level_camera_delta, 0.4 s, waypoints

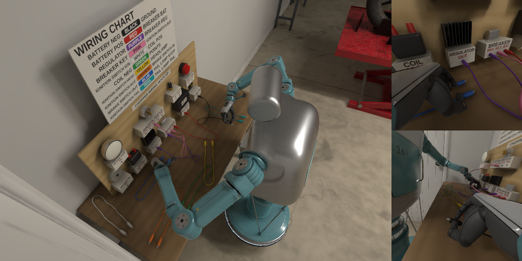R 144 1078 908, 21 78 -59, -78 -23 -59, 2, tips 19 34 106, 19 57 109, 6 44 65. L -246 1097 656, 28 82 50, 87 0 -49, 11, tips 18 -29 106, 18 -65 107, 6 -44 74. Base. Camera 1927, -5 78 62, 100 6 0

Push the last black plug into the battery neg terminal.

R465484492484526511498t501504498i501496498m500500500 L500500500500500500499t500500500i500500500m500500500
